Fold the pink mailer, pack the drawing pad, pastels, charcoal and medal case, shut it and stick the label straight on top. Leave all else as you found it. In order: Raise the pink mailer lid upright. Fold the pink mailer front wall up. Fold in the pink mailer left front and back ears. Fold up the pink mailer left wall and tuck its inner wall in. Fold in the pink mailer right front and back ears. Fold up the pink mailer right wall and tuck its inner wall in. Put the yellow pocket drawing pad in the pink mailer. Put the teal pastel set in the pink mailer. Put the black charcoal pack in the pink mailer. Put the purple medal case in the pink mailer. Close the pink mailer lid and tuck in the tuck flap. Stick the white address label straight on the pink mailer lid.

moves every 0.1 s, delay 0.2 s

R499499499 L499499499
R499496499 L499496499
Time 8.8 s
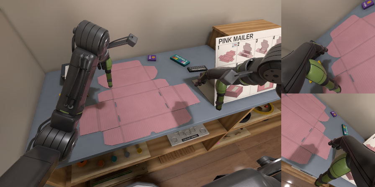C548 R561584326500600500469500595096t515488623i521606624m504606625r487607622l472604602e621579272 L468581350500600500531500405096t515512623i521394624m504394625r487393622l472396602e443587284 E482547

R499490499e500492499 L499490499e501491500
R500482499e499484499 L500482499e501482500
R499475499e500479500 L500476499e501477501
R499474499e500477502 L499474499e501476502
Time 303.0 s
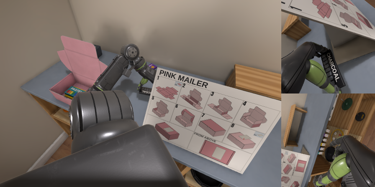C548 R602609186470512595583553519072t515488623i515606623m506544575r490541566l479539559e523594114 L511618359501600500402501521096t515517620i521393624m504394625r488398622l472399604e447604322 E566548

L460492482500482501500e473499459
L463492482499482501500e473494458
L464492482499482500500e480496457
L465492482499482500500
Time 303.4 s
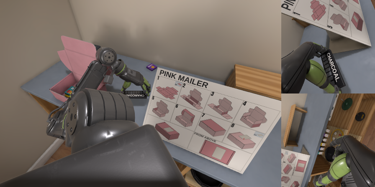C548 R602609186470512595583553519072t515488623i515606623m506544575r490541566l479539559e523594114 L493614351500600501400500494096t515517620i521393624m504394625r488398622l472399604e433604305 E566548

L466493484499482501500
L467494488499482501500
L469495493500482500500
L471496496500482500500
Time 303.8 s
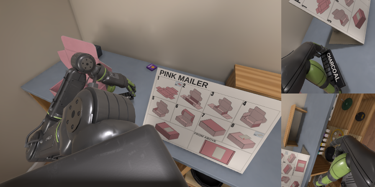C548 R602609186470512595583553519072t515488623i515606623m506544575r490541566l479539559e523594114 L477610344500600500406500467096t515517620i521393624m504394625r488398622l472399604e427603286 E566548

L471497499499482501500
L472497502499483501500i499519504m501509501
L473497505500482500500
L474497506500482500500
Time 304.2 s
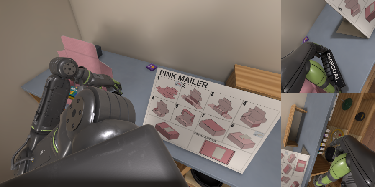C548 R602609186470512595583553519072t515488623i515606623m506544575r490541566l479539559e523594114 L463609342500600500419500442096t515517620i521394624m504394625r488398622l472399604e426603274 E566548

L475497507500482501500e505504495
L475498507500482501500e507507499
L476498508500482500500e504504498
L477498508500482500500
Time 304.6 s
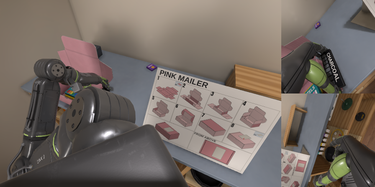C548 R602609186470512595583553519072t515488623i515606623m506544575r490541566l479539559e523594114 L452607344500600501438501422096t515517620i521394624m505394625r488398622l472399604e427603269 E566548

L478498509500482501500
L479499509500482501500
L480499510500482500500
L481500510500482500500
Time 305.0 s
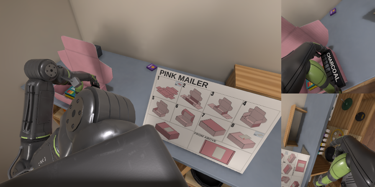C548 R602609186470512595583553519072t515488623i515606623m506544575r490541566l479539559e523594114 L441607348500600500462500407096t515517620i521394624m505394625r488398622l472399604e428604268 E566548

L482500510500482501500
L483500511500482501500
L485500512500482500500
L486500512500482500500
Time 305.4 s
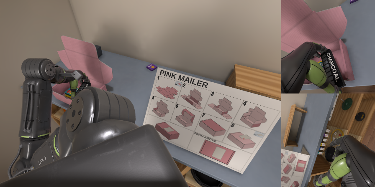C548 R602609186470512595583553519072t515488623i515606623m506544575r490541566l479539559e523594114 L432607352500600500489500401096t515517620i521394624m505394625r488398622l472399604e428604269 E566548

L486501511500482501500e502503510
L487501512500482501500
L488501513500482500500
L488501513500482500500
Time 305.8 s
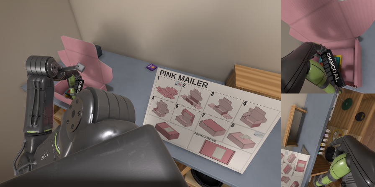C548 R602609186470512595583553519072t515488623i515606623m506544575r490541566l479539559e523594114 L426607357500600500517500401096t515517620i521394624m505394625r488398622l472399604e428604273 E566548

L488502512500482501500e496496510
L489503513500483501500e496496510
L488504513500482500500
L489506513500482500500
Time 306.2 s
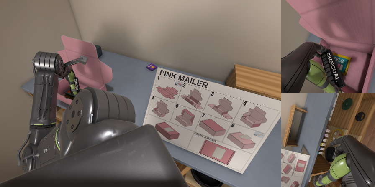C548 R602609186470512595583553519072t515488623i515606623m506544575r490541566l479539559e523594114 L420608362500600500544500410096t515517620i521394624m505394625r488398622l472399604e427604278 E566548

L489510513500482501500
L489515513500483501500
L492529510500488500500
L496541507500494500500
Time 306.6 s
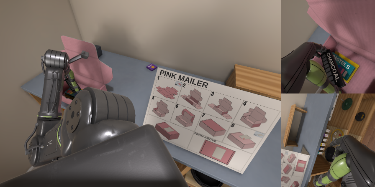C548 R602609186470513595583553519072t515488623i515606623m506544575r490541566l479539559e523594114 L414612368500600500567500426096t515517620i521394624m505394625r488398622l472399604e428605285 E566548

L498538503
L500528500
L501515500
hold
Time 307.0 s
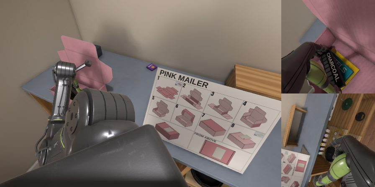C548 R602609186470513595583553519072t515488623i515606623m506544575r490541566l479539559e523594114 L412628370500600500573500432096t515517620i521394624m505394625r488398622l472399604e433609284 E566548

L501500500
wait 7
Lm499509501
hold
hold
hold
hold
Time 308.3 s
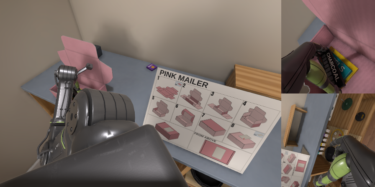C548 R602609186470512595583553519072t515488623i515606623m506544575r490541566l479539559e523594114 L412630370500600500573500431096t515517620i520394624m504394625r488398622l472399604e434611282 E566548

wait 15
Lt498485503i501519505
hold
hold
hold
hold
Lt499488503i499515504m500507501
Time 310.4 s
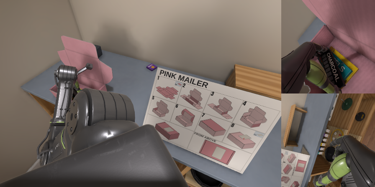C548 R602609186470512595583553519072t515488623i515606623m506544575r490541566l479539559e523594114 L412630370500600501573501431096t515517620i521394624m504394625r488398622l472399604e434611282 E566548

Lt500495501i500506502m500503500
Lt500501500i500499500m500499500r500499500l500499500
Lt500502498i500496498m500497498r500497500l500498499
Lt497504497i500493496m500495497r500495500l500496498
Lt500508494i500487492m500488492r500485493l500485489
Li500486491m500490494
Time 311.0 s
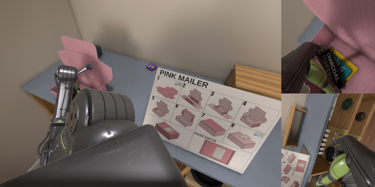C548 R602609186470512595583553519072t515488623i515606623m506544575r490541566l479539559e523594114 L412630370500600500573500431096t515521619i521391623m504392624r488396622l472399604e434611282 E566548

Lt499501499i500491493
Lt500498501i500497496r500496497l499495496
hold
L501497500i500501500
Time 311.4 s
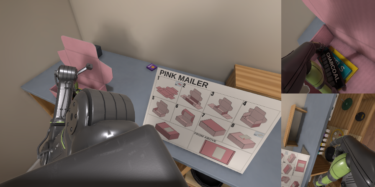C548 R602609186470512595583553519072t515488623i515606623m506544575r490541566l479539559e523594114 L412631370500600500573500431096t514526615i521380617m504381617r488382615l473387596e434611282 E566548

L501479500
L501458498500501500500t500499501i500502502m500501501r500501501l500501500e484485510
L505455494500506500500t500496502i500501501
L510463489500512500500t500499501i500503502m500503502r500502502l500502501
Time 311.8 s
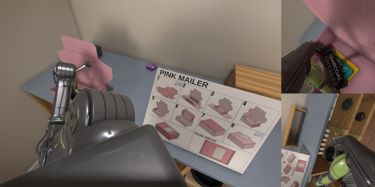C548 R602609186470513595583553519072t515488623i515606623m506544575r490541566l479539559e523594114 L412624370500600500573500431096t515525616i521381616m504381617r488381614l472384594e433610283 E566548

L513475487500516499500t500498501i500502501m500501500l500501501
L515485486499518499500t500494502i500505502m500502500r500503502l500502502
L515490486499519499500t500499500i500502501m500502501
L515492486500518499500t500497501i500502501m500501501r500503502l500502502
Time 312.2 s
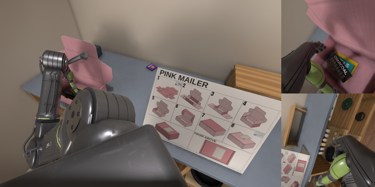C548 R602609186470512595583553519072t515488623i515606623m506544575r490541566l479539559e523594114 L417610365501600500558500419096t515522617i521384618m504383619r488383616l472386595e427605283 E566548

L515494486500518499500t500504499i500501501m500502502l500502502
L516494487500519498500t500499501i501500500m500499500r500503502l500503502
L516494487500518498500t500488504i500506502m500503501l500502502
L516495487500518499500t500496502i500503502m500505503r500503501l500502502
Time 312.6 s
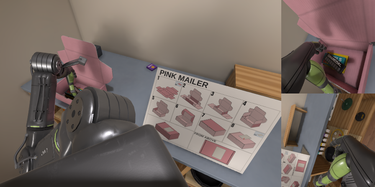C548 R602609186470512595583553519072t515488623i515606623m506544575r490541566l479539559e523594114 L423607358502600500533499405096t515521618i521387620m504385620r488386618l472389597e427604276 E566548

L517496487500518499500t501499501m500504503r500502501
L517496488500518499500t501502501i500500502m500504503r500503502l500503502
L519496488500519499500t500499500i500501500m500501500
L520497489500518499500t500488503i500507502m500505501r500503502l500503502
